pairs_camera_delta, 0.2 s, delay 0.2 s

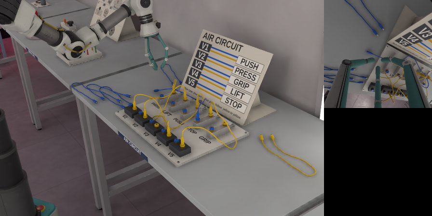R -18 -187 1963, 23 92 32, 46 18 -87, 23, tips 0 -18 199, 15 9 200, -15 9 199. Base. Camera 902, -7 -88 -48

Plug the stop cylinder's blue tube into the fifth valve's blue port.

position x=-5 y=+9 z=+28 rotation rx=+4.9 ry=-3.7 rz=+13.1 grip=+1 thumb thumb_x=+0 thumb_y=+0 thumb_z=+0 index index_x=+0 index_y=+0 index_z=+0 middle middle_x=-1 middle_y=+0 middle_z=+0 | base forward=+0 left=+0 turn_left=+0.0
